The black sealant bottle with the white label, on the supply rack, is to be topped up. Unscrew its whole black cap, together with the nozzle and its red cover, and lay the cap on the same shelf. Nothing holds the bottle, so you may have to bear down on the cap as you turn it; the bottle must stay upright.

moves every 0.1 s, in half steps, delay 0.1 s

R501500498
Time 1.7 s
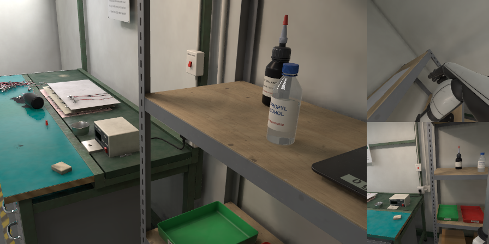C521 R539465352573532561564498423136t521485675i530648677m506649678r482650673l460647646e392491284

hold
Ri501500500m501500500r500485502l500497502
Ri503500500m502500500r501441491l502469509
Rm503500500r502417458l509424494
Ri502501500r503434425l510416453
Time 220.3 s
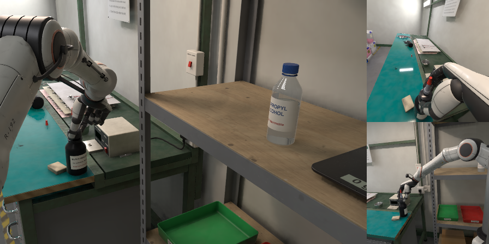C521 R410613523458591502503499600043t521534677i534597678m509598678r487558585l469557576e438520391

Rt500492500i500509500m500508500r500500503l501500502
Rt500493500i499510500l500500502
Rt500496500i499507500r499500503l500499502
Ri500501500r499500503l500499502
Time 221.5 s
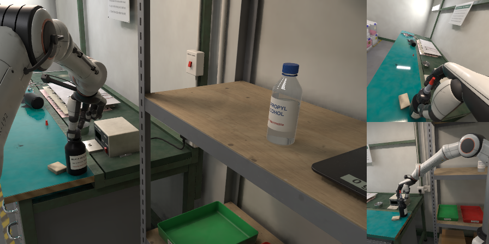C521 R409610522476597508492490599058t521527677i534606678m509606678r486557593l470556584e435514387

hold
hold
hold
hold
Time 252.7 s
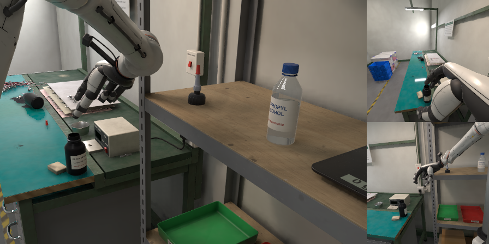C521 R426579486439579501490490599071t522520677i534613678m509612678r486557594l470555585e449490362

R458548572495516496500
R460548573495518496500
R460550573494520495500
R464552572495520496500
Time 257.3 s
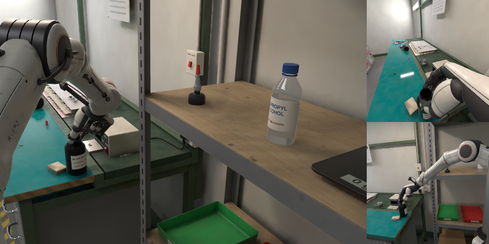C521 R409617522445583508513500599032t521539676i534592678m509593678r486560580l469560572e440520391

R505446491500498500500
R506448489t504526493
R506466492
R504486495499498502500
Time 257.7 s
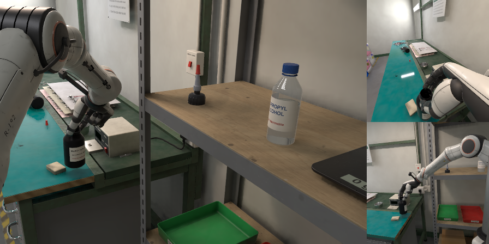C521 R410608521445583507513500599032t522539676i534592678m509593677r486561579l469560572e440515388

hold
R501496498
R503492497
R506480487500498500500
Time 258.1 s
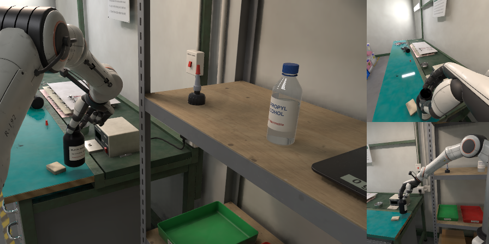C521 R410608521444583506512501599032t522539676i534592678m509593677r486561579l469560572e441516388

R510466475500494500500
R518454463503492500500
R522450451500490500500
R528448438500488500500
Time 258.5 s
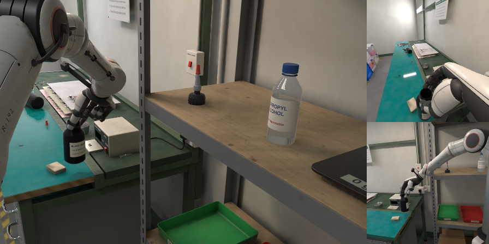C521 R413600514444583504507500600032t522539676i534592678m509593677r486561579l469560572e442508383

R533448429499486502500
R538448423497486500500
R541450419497488500500
R542452421497490500500
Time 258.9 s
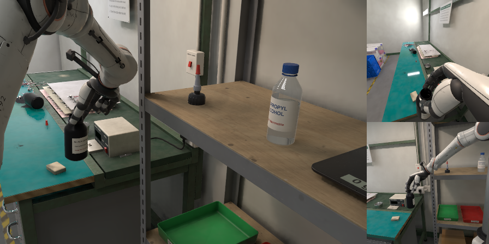C521 R421589497444583500499499600032t522539676i534592678m509593677r486561579l469560572e446496371

R544450422497492500500
R547448422
R547448422
R548448423
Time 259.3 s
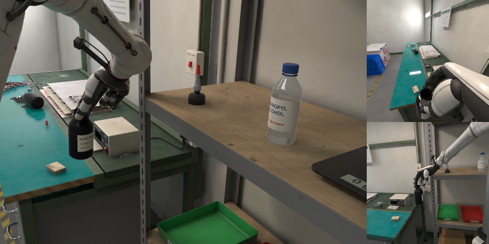C521 R431579481444583499496499600032t522539676i534592678m509593677r486561579l469560572e448486357

R548446426497500500500
R550446427497504500500
R550446427497506500500t503526492m499488496
R550444427497510500500
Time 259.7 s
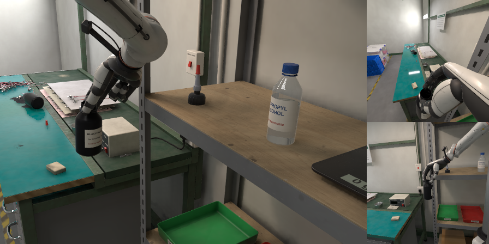C521 R441568465444583501500499600032t522539676i534592678m509593677r486561579l469560572e447479341

R549440429497512500500
R549438429497516500500
R551438433497520500500
R552436434497526500500
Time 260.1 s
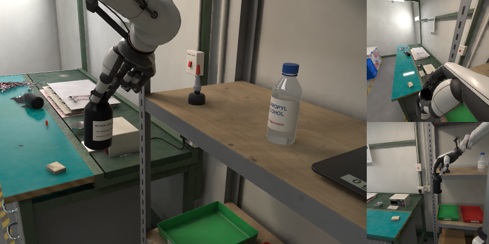C521 R452555451445583509514499599032t522539676i534592678m508593678r486561579l469560572e441475324

R551436436497530500500
R548438441497532500500
R548440449497534500500
R548442454497536500500
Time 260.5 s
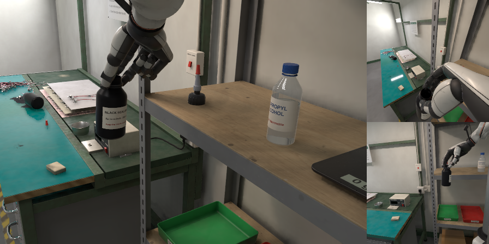C521 R464542439448582523539500592032t522539676i534592678m508593678r486561579l469560572e431474307

R549446460498536499500
R554450467498536499500
R559452473497536500500
R571456481498536499500
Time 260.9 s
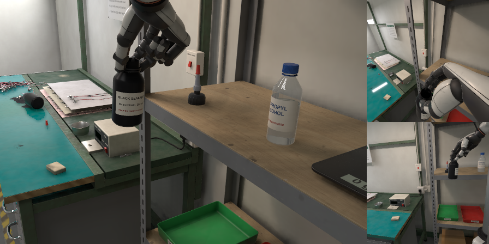C521 R478530432457583537566500575032t522539676i534592678m508593678r486561579l469560572e424476299

R583458488498534499500
R592466496500530500500
R596476504500528500500
R596484512498526499500
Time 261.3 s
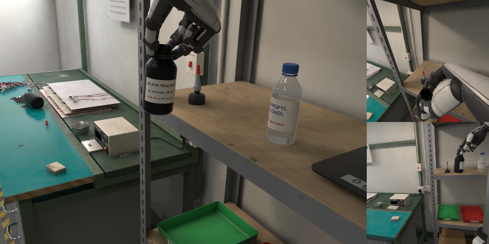C521 R496525433465582545580501560032t522539676i534592678m508593678r486561579l469560572e426475303

R594490518500524497500
R595494524501526498500
R594498528501530498500
R587502533501534498500
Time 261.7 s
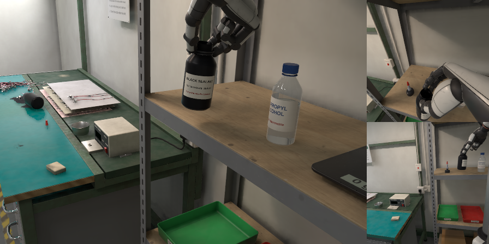C521 R516524438474583550590501544032t522539676i534592678m508593678r486561579l469560572e434474312

R582504536501538498500
R572504539500538497500
R563504540501538496500
R558504540503540497500
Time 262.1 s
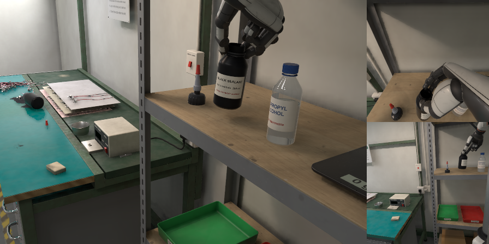C521 R534526447489583554598501518032t522539676i534592678m508593678r486561579l469560572e443475322

R554504542501540498500
R551504542501538498500
R550504544501538498500
R550502546500538497500
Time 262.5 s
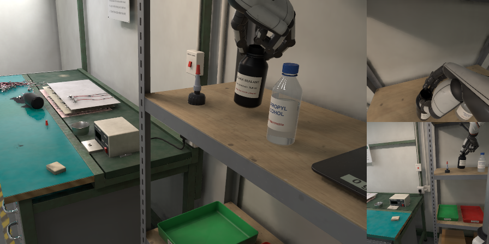C521 R546528457505583555599501489032t522539676i534592678m508593678r486561579l469560572e451478335

R547500550500538497500
R546502548501536498500
R544502547501532498500t502525493m500489496
R541502542501528498500
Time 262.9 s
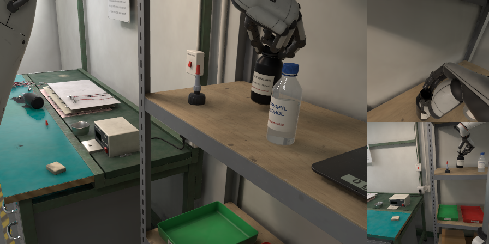C521 R558529467520583551593501463032t522539676i534592678m508593678r486561579l469560572e460487353

R535504537501522498500
R527508527501516498500
R519510518501510498500
R508504509501504498500
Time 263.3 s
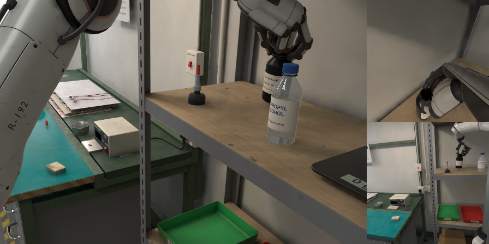C521 R565531474527583548587501450032t521539676i534592678m508593678r486561579l469560572e466498366

hold
R497494497501500498500
R498496496
hold
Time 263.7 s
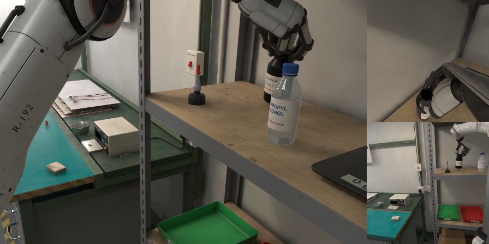C521 R565531474528583548587500450032t521539676i534592678m508593678r486561579l469560572e466499367

R497498497
R497504497
R497510497
R500510497
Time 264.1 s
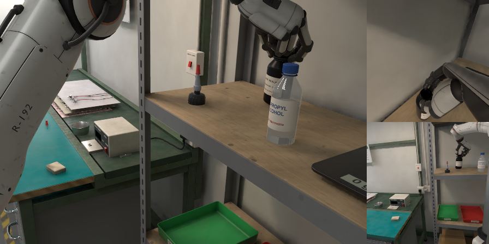C521 R565533474528583549587500450032t521539676i534592678m508593678r486561579l469560572e466498366

R498510496
hold
hold
hold
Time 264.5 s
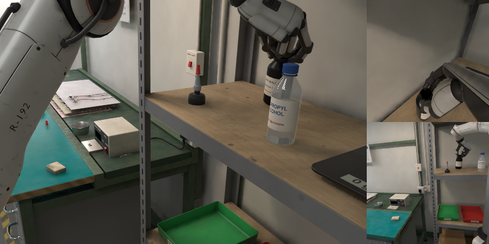C521 R565533474528583549587500450032t522539676i534592678m508593678r486561579l469560572e466498366

R493506502497500497500
R486502504495500493500
R487502503
R496502499500502497500
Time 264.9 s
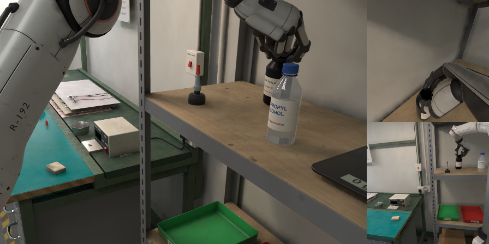C521 R563533475531583547587496450032t522539676i534592678m508593678r486561579l469560572e464498366

hold
hold
R498504499t501519495i498490497m500492497
Rt500507499i499496499m500497499
Rt500499500i500501500m500501500
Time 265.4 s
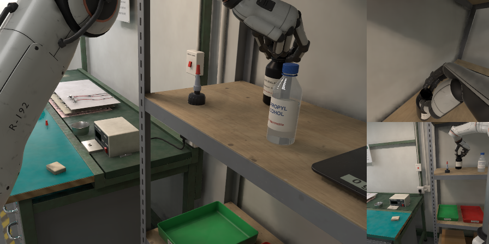C521 R563533475532582547586495450033t522539676i534593678m508593678r486561579l469560572e464498366

Rt500499500i500501500m500501500
Rt500499500i500502500m500502500
Rt500498500i500502500m500502500
Rt499495500i500506500m500506500r500499502l500499502
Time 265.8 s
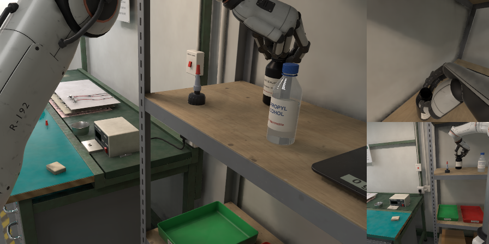C521 R563534475532582547586495450038t522536677i534596679m508595678r486561579l469560572e464498367

Rt499489500i499512499m500511500l500500504
R498496496t499486500i499516499m500514500r500497508l500498505
Rt500488500i500512500m500512500r500498505l501497508
Ri500505500r500496506
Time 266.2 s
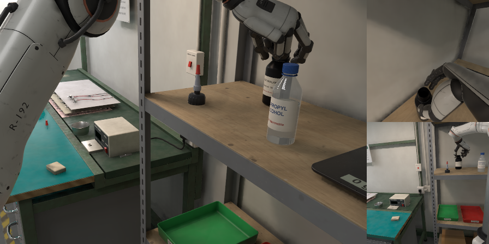C521 R563534475532582547586496450068t521522677i533612678m508611678r486558586l469557579e464498366

Rt500498500r500498505l501498504
Rl501500502
Rr500500503l501500502
R497496495r500501502
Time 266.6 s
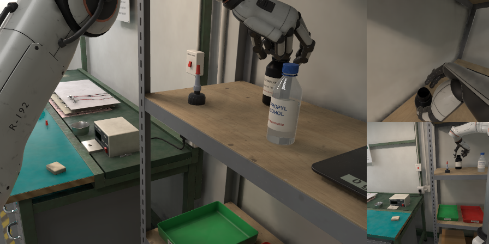C521 R563534475532582547586496450072t521520677i533613678m509613678r486556591l470556583e464498366

R488490480500498500500r500501502
R478480464503496500500t500497500i500503500m500503500
R467472449506496499500
R458472441506494499500
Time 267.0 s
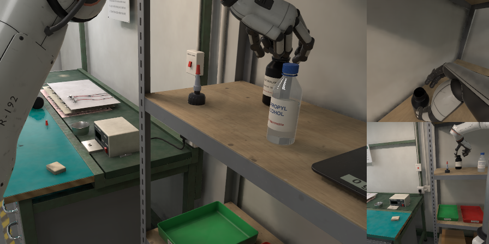C521 R559530468531581550588496452076t521518677i533615678m509615678r486557593l470556584e459490357

R449474439504490501500t500495500i500504500m500504500
R445476438504488501500
R446480443504486501500
R449484452505486504500
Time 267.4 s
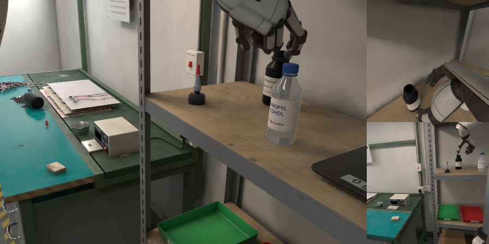C521 R547525456526579556592498460084t521514677i533619678m509619678r486557593l470556584e449479338

R458490463503490503500
R467492470503492503500
R482496485
hold
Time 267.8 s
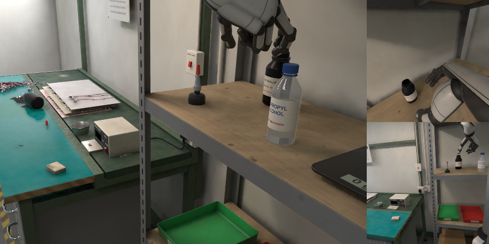C521 R540524450522577560594500466084t521513677i533619678m509619678r486557593l470556584e444476329

hold
hold
hold
hold
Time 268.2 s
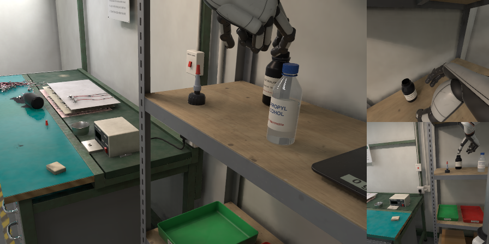C521 R540524450521578559594500466084t521513677i533619678m509619678r486557593l470556584e444476329

hold
hold
hold
hold
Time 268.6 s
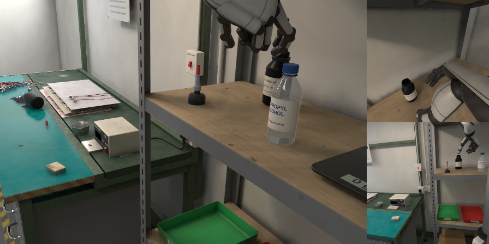C521 R540524450521578559594500466084t521513677i533619678m509619678r486557593l470556584e444476329

hold
hold
hold
hold
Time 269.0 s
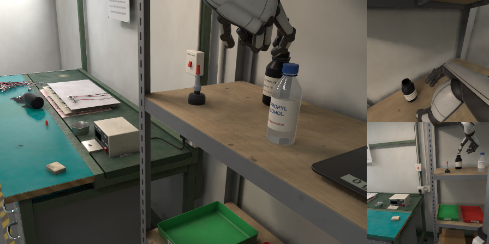C521 R540524450521578559594500466084t521513677i533619678m509619678r486557593l470556584e444476329

done
